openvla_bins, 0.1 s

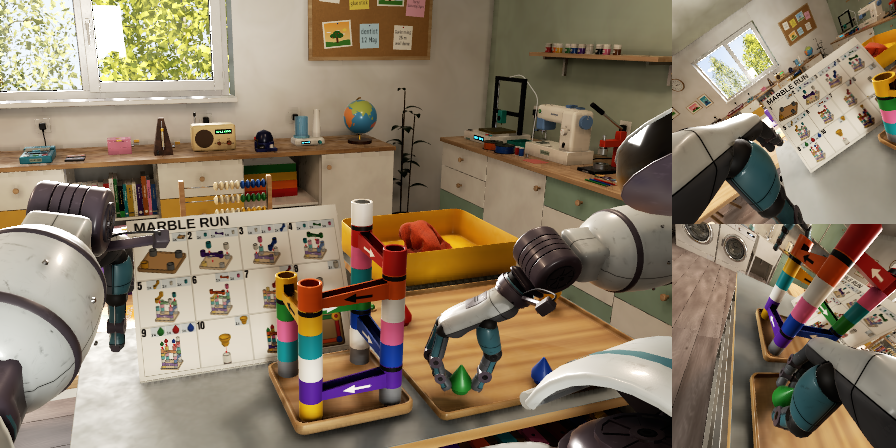R 215 265 1048, -1 96 29, -96 -9 25, 29, tips 22 33 153, 34 83 154, 9 83 155. L -330 130 932, -5 88 48, 24 48 -85, 119, tips 22 14 152, 30 -130 154, 6 -130 154. Camera 604, 1 -96 -29

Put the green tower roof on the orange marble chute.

128 113 123 128 128 128 31 128 128 128 128 128 128 128 128 128 128 128 128 128 128 128 255 128 128 128 128 128 128 128 128 128
